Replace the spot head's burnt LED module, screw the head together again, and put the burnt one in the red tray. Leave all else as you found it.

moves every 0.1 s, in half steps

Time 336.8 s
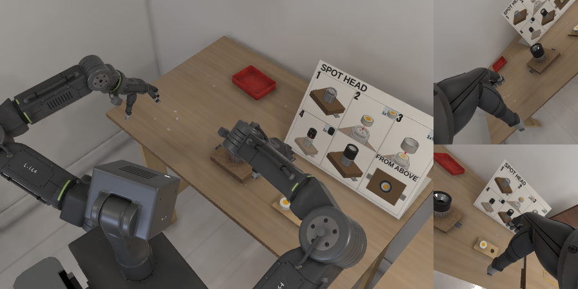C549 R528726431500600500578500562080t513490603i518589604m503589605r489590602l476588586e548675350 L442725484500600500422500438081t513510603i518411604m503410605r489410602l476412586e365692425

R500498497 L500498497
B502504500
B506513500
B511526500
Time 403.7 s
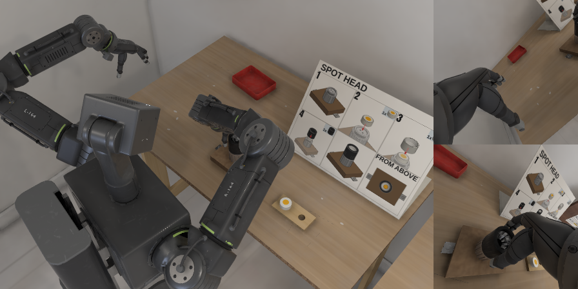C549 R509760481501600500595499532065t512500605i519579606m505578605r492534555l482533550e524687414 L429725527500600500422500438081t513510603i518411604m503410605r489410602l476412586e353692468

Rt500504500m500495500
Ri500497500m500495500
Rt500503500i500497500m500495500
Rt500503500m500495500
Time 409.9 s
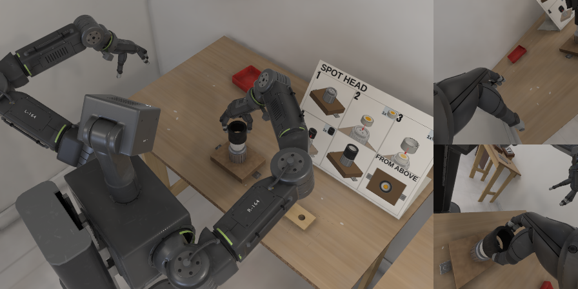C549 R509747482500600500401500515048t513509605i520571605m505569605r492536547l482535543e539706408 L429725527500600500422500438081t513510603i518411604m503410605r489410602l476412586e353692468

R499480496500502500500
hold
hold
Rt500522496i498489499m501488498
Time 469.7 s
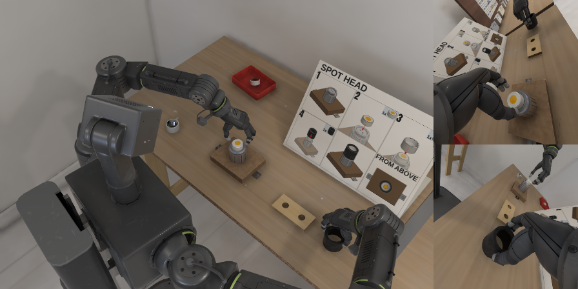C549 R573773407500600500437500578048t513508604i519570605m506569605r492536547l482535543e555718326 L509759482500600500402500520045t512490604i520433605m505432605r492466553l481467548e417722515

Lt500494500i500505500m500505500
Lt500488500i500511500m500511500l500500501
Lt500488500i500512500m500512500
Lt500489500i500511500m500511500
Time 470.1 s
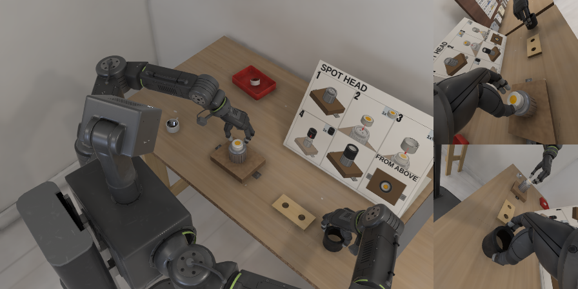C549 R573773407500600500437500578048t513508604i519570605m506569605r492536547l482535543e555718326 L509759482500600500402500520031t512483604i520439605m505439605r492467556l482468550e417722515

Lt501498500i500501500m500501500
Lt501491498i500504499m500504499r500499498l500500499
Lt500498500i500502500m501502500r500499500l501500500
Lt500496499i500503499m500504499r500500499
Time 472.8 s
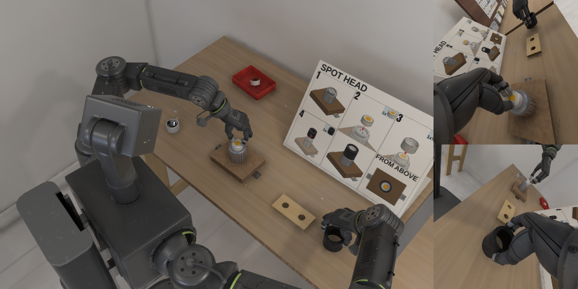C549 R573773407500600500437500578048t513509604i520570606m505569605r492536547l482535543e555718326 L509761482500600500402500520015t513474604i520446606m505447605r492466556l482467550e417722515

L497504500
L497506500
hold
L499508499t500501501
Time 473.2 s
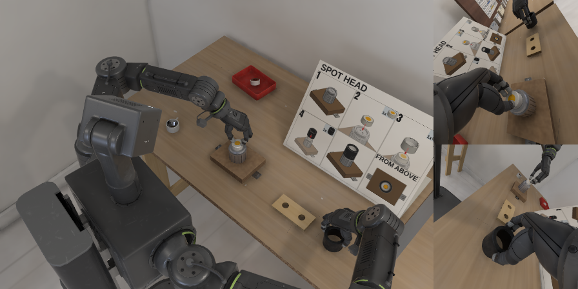C549 R573773407500600500437500578048t513509604i520570606m505569605r492536547l482535543e555718326 L509761482500600500402500520015t513474604i520446606m505447605r492466556l482467550e417722515

L499508499
L497510500
Lm500499500
L497512500
L497514500
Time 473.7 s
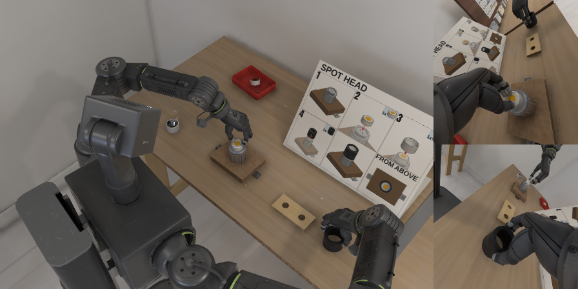C549 R573773407500600500437500578048t513509604i520570606m505569605r492536547l482535543e555718326 L509761482500600500402500520015t512475605i520447606m505447605r492466556l482467550e417722515

Lm500499501
L497516500
L497518500
Lt501501500m501498501
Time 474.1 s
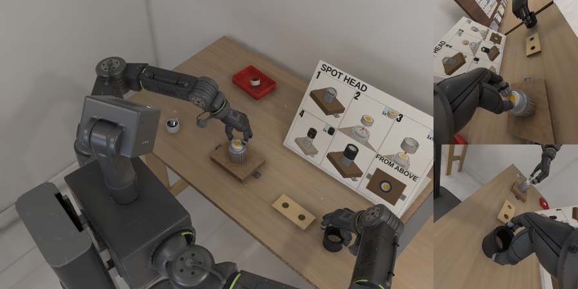C549 R572773407500600500437500578048t513509604i520570606m505569605r492536547l482535543e555718326 L509761482500600500402500520015t512474605i520446606m505447605r492466556l482467550e417722515

Rt501522496i498489499m501488497 L499500501
hold
hold
hold
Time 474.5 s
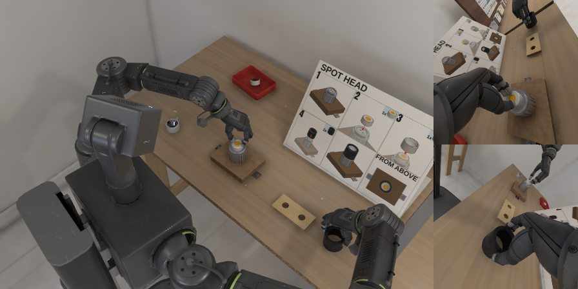C549 R573774407500600500437500578048t513508604i519570606m506569605r492536547l482535543e555718326 L509761482500600500402500520016t513475604i520446606m506446605r492466556l482467550e417722515

Lt500501500
hold
Lt500503500i500499499m499498500
L496490498t500509500i500493499m499491500
L494476500500498500500t500516500i500488500m499484500
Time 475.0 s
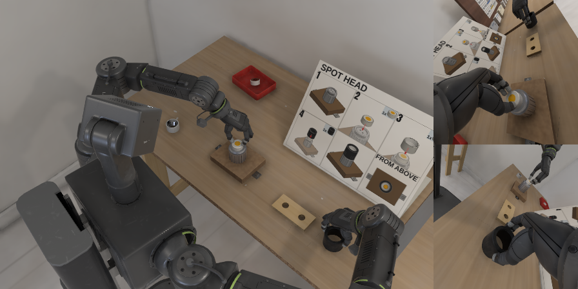C549 R573773407500600500437500578048t513508604i519570606m506569605r492536547l482535543e555718326 L509761482500600500402500520025t513480604i520443605m505441605r492466556l482467550e417722515

L485466508t500517500i500483501m500482500
L472466517500496500500t499516500i500483501m500484500
L451478533500494500500i500488500m500491500
L434492546500490500500
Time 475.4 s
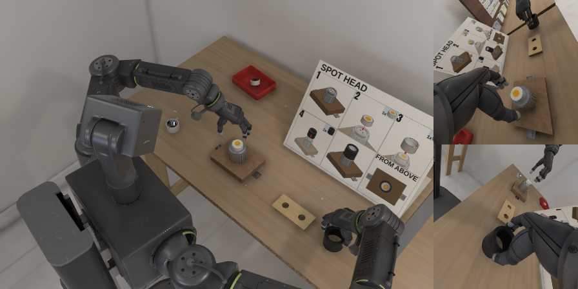C549 R573773407500600500437500578048t513508604i519570606m506569605r492536547l482535543e555718326 L504756486500600500401500517060t512497605i520425606m505424606r492466556l482467550e413721515

L420502555500488500500t500502500
L415508557500488500500
L413510559500488500500
L415510557500488500500
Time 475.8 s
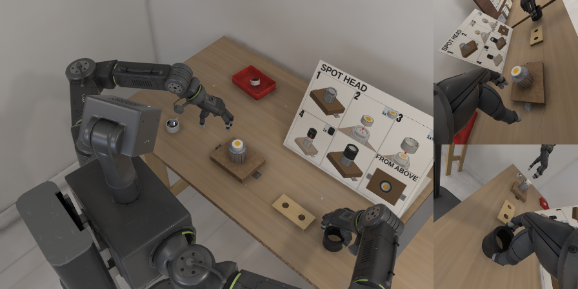C549 R573773407500600500437500578048t513508604i519570606m506569605r492536547l482535543e555718326 L492757494501600500401501511062t512498605i520423606m505423606r492466556l482467550e396721512

L415510557499488501500
L415510557499488501500
L413512559500488503500
L413514559501486501500
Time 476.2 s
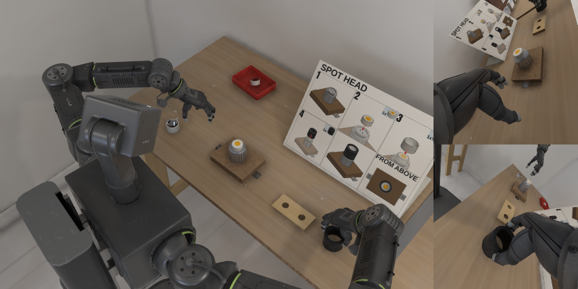C549 R573773407500600500437500578048t513508604i519570606m506569605r492536547l482535543e555718326 L476759505500600499400500503062t512498605i520423606m505423606r492466556l482467550e380720505

L413518556501488501500
L415524555500488500500
L418532552500490500500
L421540549500492500500e450496459
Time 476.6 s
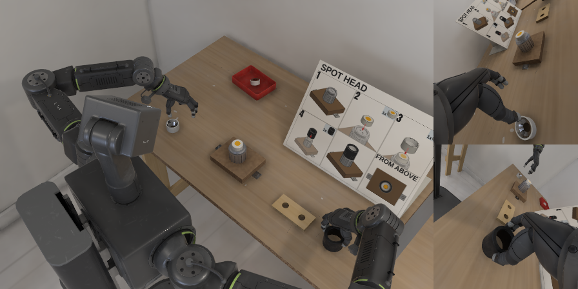C549 R573773407500600500437500578048t513508604i519570606m506569605r492536547l482535543e555718326 L463763515501600499400501496062t512498605i520423606m505423606r492466556l482467550e369718497

L433548539501494501500
L449552530501494501500
L466548516
L483540508
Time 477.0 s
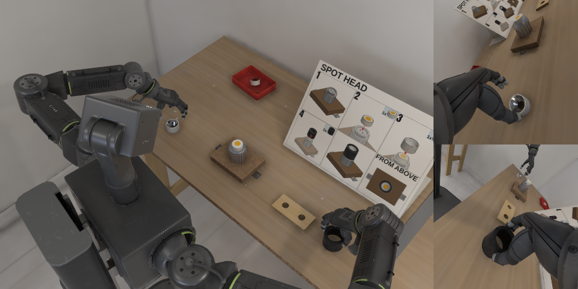C549 R572773407500600500437500578048t513508604i519570606m506569605r492536547l482535543e555718326 L454772520500600500400500493062t512498605i520423606m505423606r492466556l482467550e363717492

L493526501
hold
hold
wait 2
L499504499
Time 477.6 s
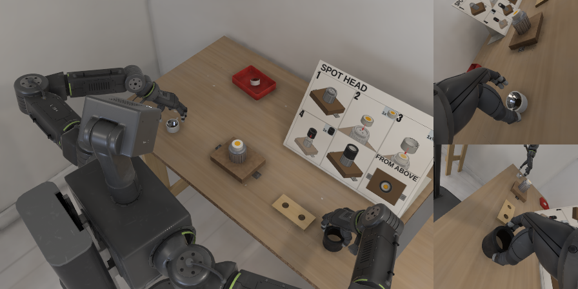C549 R573773407500600500437500578048t513508604i519570606m506569605r492536547l482535543e555718326 L454774520500600500400500493062t512498605i520423606m505423606r492466556l482467550e363717492

L497512500
L497520500
L497524500
L499526501
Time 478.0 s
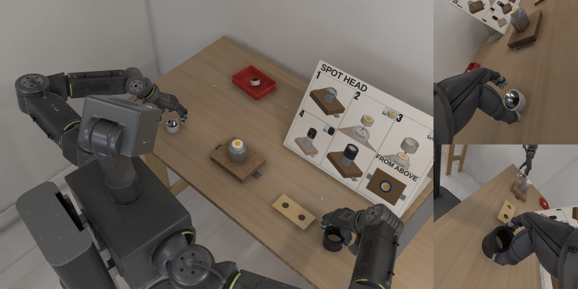C549 R573773407500600500437500578048t513508604i519570606m506569605r492536547l482535543e555718326 L454777520500600500400500493062t512498605i520423606m505423606r492466556l482467550e364717493

L499528501
L497524500
L499520499
hold
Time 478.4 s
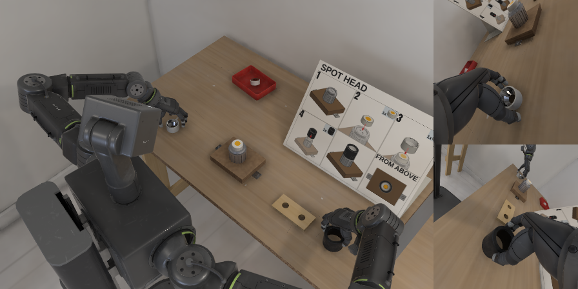C549 R573773407500600500437500578048t513508604i519570606m506569605r492536547l482535543e555718326 L454782520500600500400500493062t512498605i520423606m505423606r492466556l482467550e364718493

hold
hold
L499500499
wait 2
Lt500495500i500504500m500505500
hold
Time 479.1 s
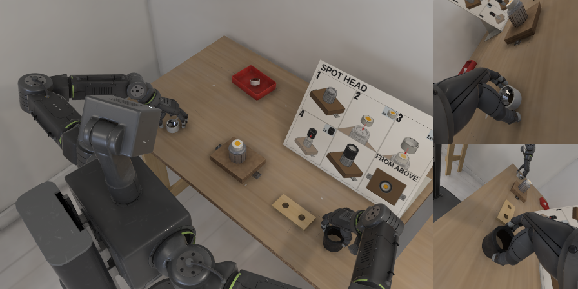C549 R573773407500600500437500578048t513508604i519570606m506569605r492536547l482535543e555718326 L454782520500600500400500493062t512498605i520423606m505423606r492466556l482467550e365718493

hold
Lt500496500i500504500m500505500
Lt500496500i500504500m500505500
Lt500496500i500504500m500505500
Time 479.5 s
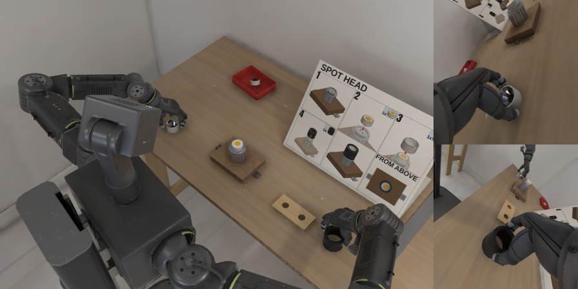C549 R573773407500600500437500578048t513508604i519570606m506569605r492536547l482535543e555718326 L454782520500600500400500493048t512491605i520430606m505431606r492466556l482467550e365718493

Lt500496500i500504500m500505500
Lt500496500i500504500m500506500
Ri500490499m499488497 Lt500496500i500505500m500506500
Lt500496500i500505500m500506500
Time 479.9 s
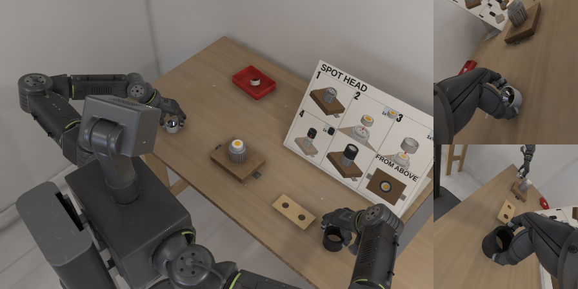C549 R573773407500600500437500578048t513508604i520570606m506569605r492536547l482535543e555718326 L454782520500600500400500493040t513489605i520435606m505436606r492466556l482467550e365718493

Lt500501500i500506500m500500499
Li500506500
Lt500497500i500501500m500503499
Lt501490499i500502499m500506499r500500499l500500498
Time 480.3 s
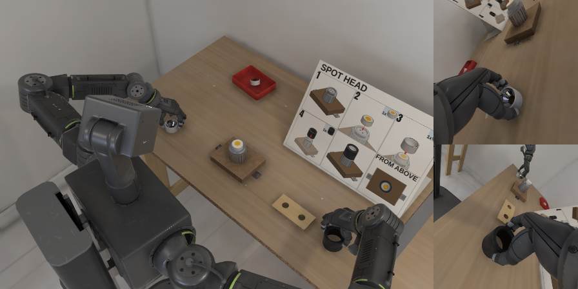C549 R573773407500600500437500578048t513508604i520570606m506568605r492536547l482535543e555718326 L454782520500600500400500493040t512490605i520438606m505438605r492466556l482467550e365718493

Lt501490499i500501499r500500497
Lt500493499m500503499l501500498
Lt500492499i499503499m500504499l501500498
L499498499m500505499r500500498
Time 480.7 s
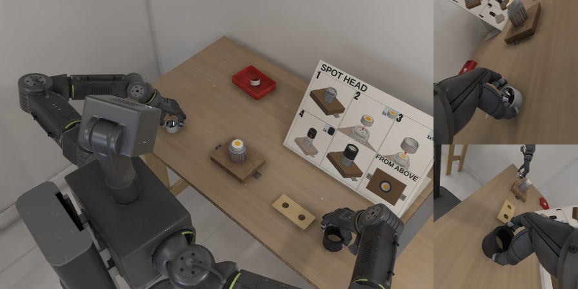C549 R573773407500600500437500578048t513508604i520570606m506568605r492536547l482535543e555718326 L454782520500600500400500493039t513489604i520437605m505438605r492466553l482467548e365718493

L499496499t500491499r500500498l500500498
L499490499i500503500r500500498l500500498
L499482499r500500498
L500474497r500500498l500500498
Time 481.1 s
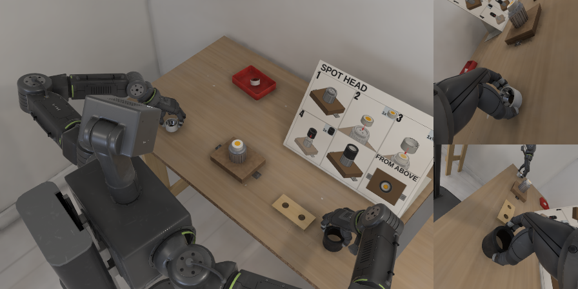C549 R573773407500600500437500578048t513508604i520570606m506568605r492536547l482535543e555718326 L454781520500600500400500493038t513488604i520437605m505438605r492466550l482467546e364718493

L500464497
L502448496
L506432492r499499499l500499499
L522430480500502500500
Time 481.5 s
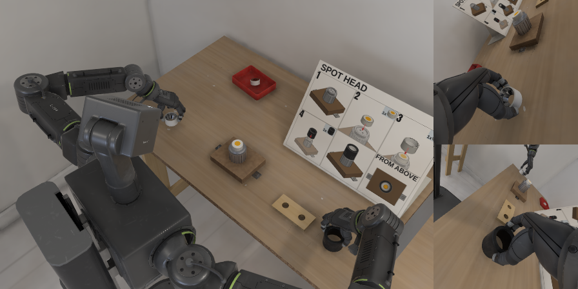C549 R573773407500600500437500578048t513508604i520570606m506568605r492536547l482535543e555718326 L454774520500600500400500493038t513488604i520437605m505438605r492466549l482467544e363717492

L540434467500506500500
L558444459500508500500
L568450453500508500500m500506498r500499499l500499499
L572454452499508499500
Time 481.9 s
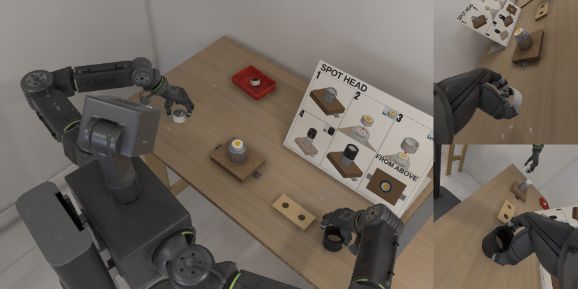C549 R573773407500600500437500578048t513508604i520570606m506568605r492536547l482535543e555718326 L464763513500600500400500497038t513488604i520437605m505438605r491465548l482465544e368718496

L572454449499508499500
L572456449499508499500
L574460448500508500500
L577470445500508500500
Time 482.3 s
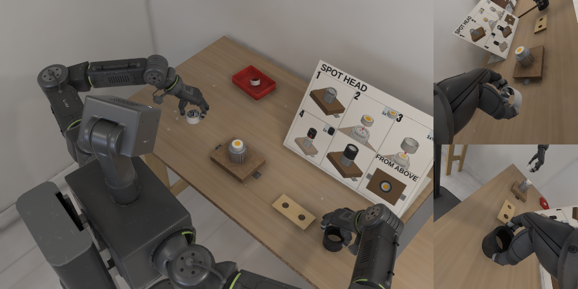C549 R573773407500600500437500578048t513508604i520570606m506568605r492536547l482535543e555718326 L477756505500600499400500502038t513488604i520438605m505438605r491464548l482465543e378719504

L578478444501508499500
Re500500503 L580486442e587498540
L580490442500506497500
L581490441499508499500
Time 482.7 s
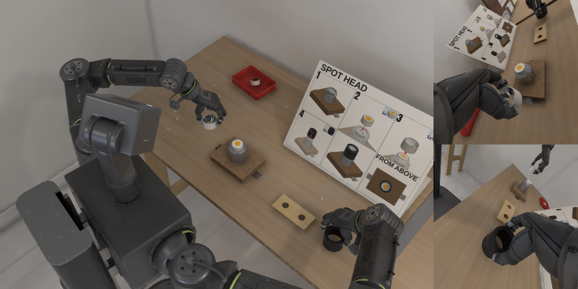C549 R573773407500600500437500578048t513508604i520570606m506568605r492536547l482535543e555718326 L490753495500600500400500506038t513488604i520438605m505438605r491464548l482465543e392720511

L581492441499508499500t499490499i499504500
L581492441500508500500t499489498i499504499m500507498r500499499
L578494444e601496517
L565508450501504499500i500504499
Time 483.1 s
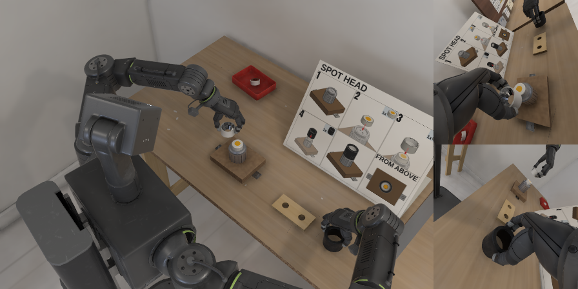C549 R573774407500600500437500578048t513508604i520570606m506568605r492536547l482535543e555718326 L504753486499600499400499510038t512488604i520438605m505438605r491464547l482465543e410720515

L549522462t501489499
L528530475
L513530488
L503520495
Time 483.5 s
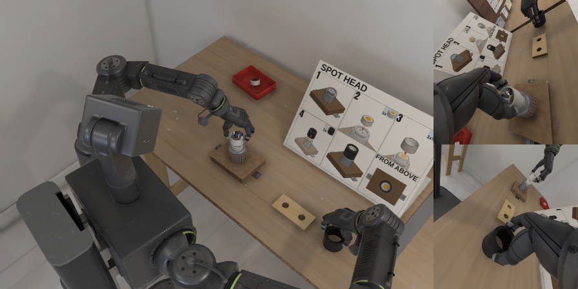C549 R573773407500600500437500578048t513508604i520570606m506568605r492536547l482535543e555718326 L509757482500600500401500510038t513488604i520438605m505438605r491464547l482465543e418721515

hold
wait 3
L497500500
L497502500
L496504501
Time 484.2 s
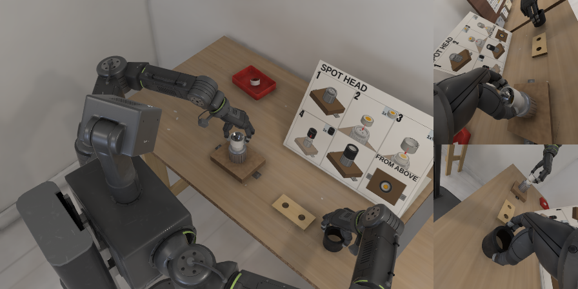C549 R573773407500600500437500578048t513508604i520570606m506568605r492536547l482535543e555718326 L509758482500600500401500510038t513488604i520438605m505438605r491464547l482465543e418722515

L496506501
L497506500
Rt502522497i498490499 L497506500
L500506500
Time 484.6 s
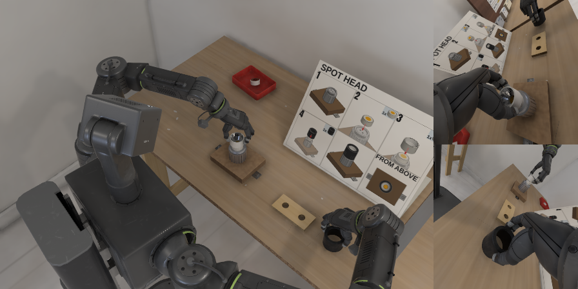C549 R573773407500600500437500578048t513508604i520570606m506568605r492536547l482535543e555718326 L509759482500600500401500510038t513488604i520438605m505438605r491464547l482465543e417722515

L499506501
L497504500
L497504500
L497504500
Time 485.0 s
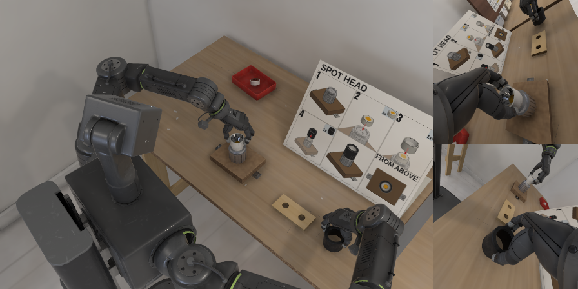C549 R573773407500600500437500578048t513508604i519570605m505568605r492536547l482535543e555718326 L509760482500600500401500510038t513488604i520438605m505438605r491464547l482465543e417723515

L497506500
L497506500
L497498500
hold
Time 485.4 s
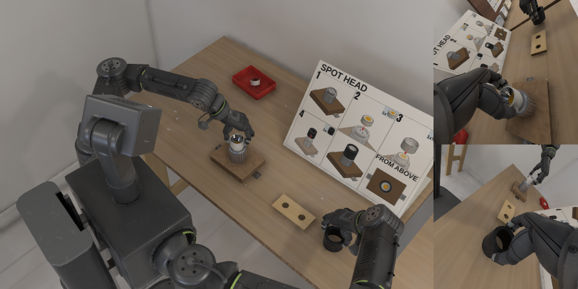C549 R573773407500600500437500578048t513508604i519570605m505568605r492536547l482535543e555718326 L509761482500600500401500510038t513488604i520438605m505438605r491464547l482465543e417723515

Rt500523496
L497496500
hold
hold
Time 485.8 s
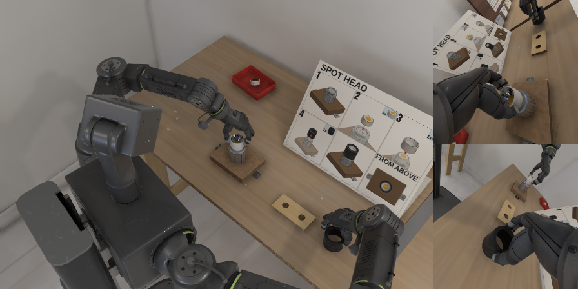C549 R573773407500600500437500578048t512508604i519570605m505568605r492536547l482535543e555718326 L509761482500600500401500510038t513488604i520438605m505438605r491464547l482465543e417723515

L497500500
hold
L497502500
L497504500
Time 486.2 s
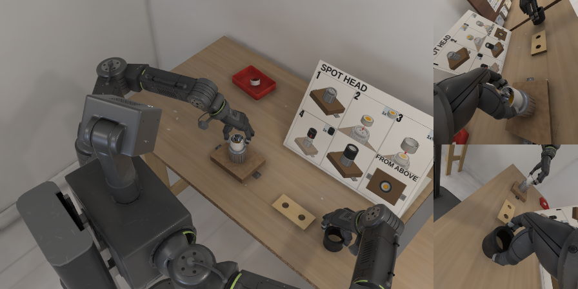C549 R573773407500600500437500578048t512508604i519570605m505568605r492536547l482535543e555718326 L509761482500600500401500510038t513488604i520438605m505438605r491464547l482465543e417723515

hold
hold
hold
Lt499494500i500502500m500504499
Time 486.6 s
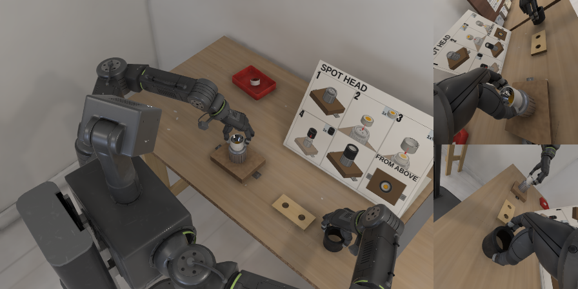C549 R573773407500600500437500578048t512508604i519570605m505568605r492536547l482535543e555718326 L509761482500600500401500510038t513488604i520438605m505438605r491464547l482465543e417723515

L497500500t499500500i500501500m500501500
Lt500501500i500499500m500499500
Lt500502500i500498500m500498500
Lt500502500i500497500m500498500
Lt500503500i500497500m500497500
Lt500507500i500491500m500490500r500502502l500501502
Lt500509500i500488500m500487500r500501503l501502503
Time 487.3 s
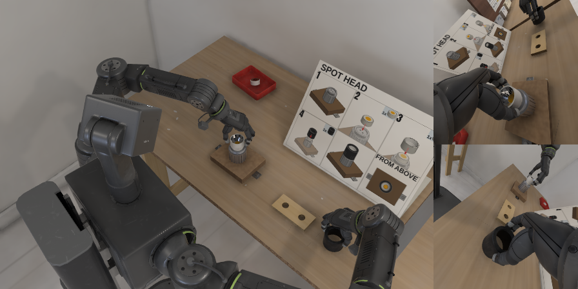C549 R573773407500600500437500578048t512508604i519570605m505568605r492536547l482535543e555718326 L509761482500600500401500510047t513493605i520433605m505433605r492464547l482465543e417723515

Lt500507500r500502506l500502505
Lr500500504l500501503
Lr500500502
Lt499500500r500500502l501500501
Ll501500501
L499496499
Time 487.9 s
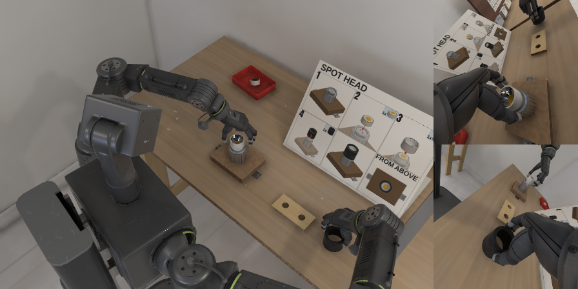C549 R573773407500600500437500578048t512508604i519570605m505568605r492536547l482535543e555718326 L509761482500600500401500510064t513499605i520423605m505422605r492466553l482467548e417723515

Lr500500502l500500502
hold
hold
hold
R494486503 L496486498
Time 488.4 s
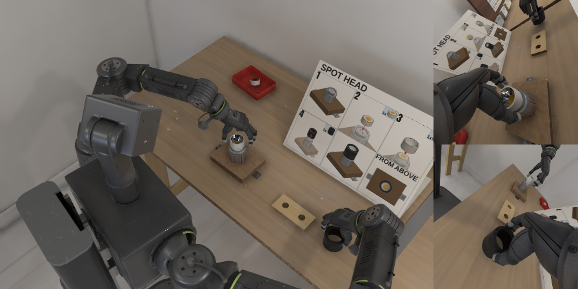C549 R573773407500600500437500578048t512508604i519570605m505568605r492536547l482535543e555718326 L509761482500600500401500510064t512499605i520423605m505422605r492466555l482467550e417723515

R490472506500498500500 L496472498
R484452515500494500500 L494454503500502500500
R477440523500492500500 L488444508500506500500
R464440538500488500500 L474454525500514500500
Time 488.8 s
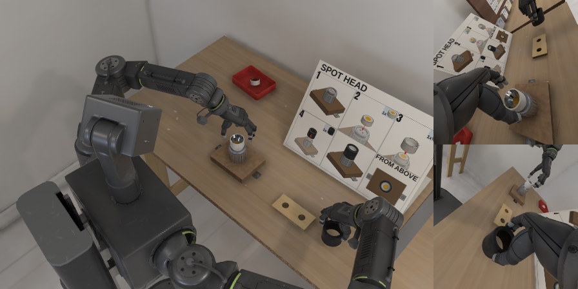C549 R571767409500600500435500576048t512508604i519570605m505568605r492536547l482535543e555717327 L508755482500600500401500511064t512499605i520423605m505422605r492466555l482467550e417721515

R453448553500484500500 L458472543499524499500
R442456565500482500500e517478555 L443490559499530499500
R438458572500480500500 L435498566500536500500
R436462573500480500500 L434500570500536500500
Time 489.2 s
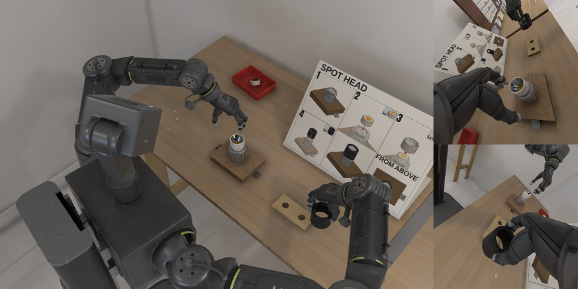C549 R564760417500600500429500571048t512508604i519570605m505568605r492536547l482535543e558713335 L502752489501600500403501524064t512499605i520423605m505422605r492466555l482467550e407720514

R435464571500480500500 L432500568499538501500
R435466571501480501500 L434502570500538500500
R434466570501480501500e508478576 L432504571500536500500
R434464570501480501500 L435514569500534500500
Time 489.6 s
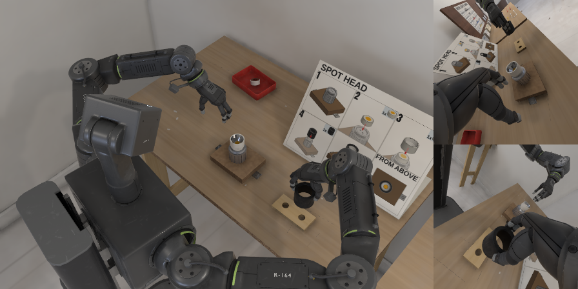C549 R552754431500600500421500561048t512508604i519570605m505568605r492536547l482535543e560710346 L490752503500600499412501547064t512499605i520423605m505422605r492466555l482467550e397721512

R435464569501480499500 L437526567500532500500
R436464570501480499500 L440538565501530501500
R438464572500480500500 L441542563501528501500
R438468572500482500500e489482590 L440544562501528501500
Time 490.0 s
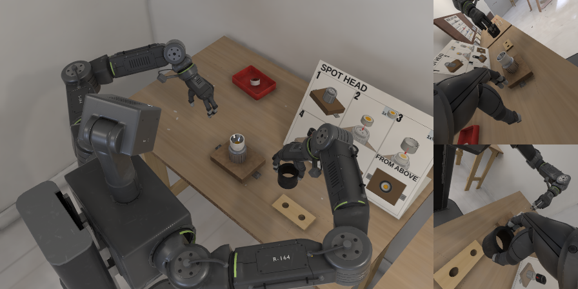C549 R542748443500600500414500551048t512508604i519570605m505568605r492536547l482535543e560707360 L480757514500600499421501562064t512499605i520423605m505422605r492466555l482467550e392722511

R436474570501482501500 L441542560501526501500
R435482571501482501500 L446538556501524501500
R434490573500482500500e475492595 L455534548501522501500
R433496576499482501500 L465526536500518500500e505494503
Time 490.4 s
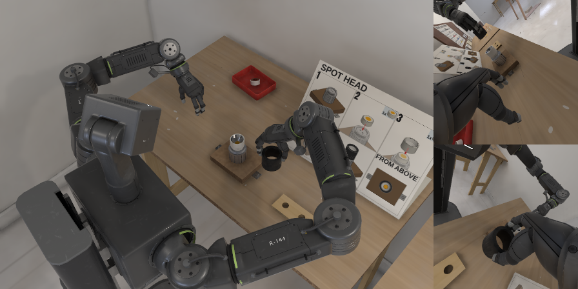C549 R532745454500600499410500543048t512508604i519570605m505568605r492536547l482535543e557705375 L471764523500600499430501571064t512499605i520423605m505422605r492466555l482467550e391724510

R433496576499484501500 L476520527500512500500
R433496576499484501500 L485510516
R435498574500484500500
R435498574500484500500
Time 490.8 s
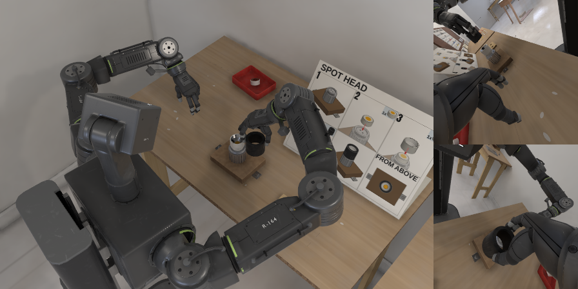C549 R522744467499600497406500534048t512508604i519570605m505568605r492536547l482535543e551704392 L467767528500600498435501576064t512499605i520423605m505422605r492466555l482467550e391723510

R436500573500484500500e438504593
R443504562500486500500
R455510548500490500500
R470516529500494500500
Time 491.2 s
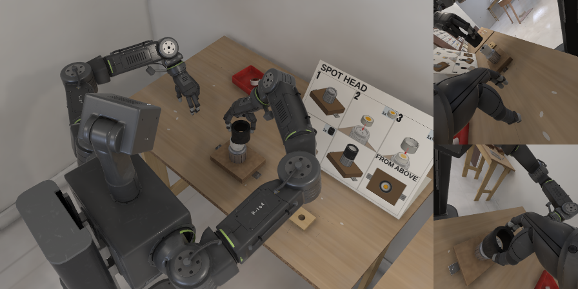C549 R511745481499600496403500524048t512508604i519570605m505568605r492536547l482535543e541705405 L467767528500600499435501576064t512499605i520423605m505422605r492466555l482467550e391723510

R485518513
R496514504
hold
hold
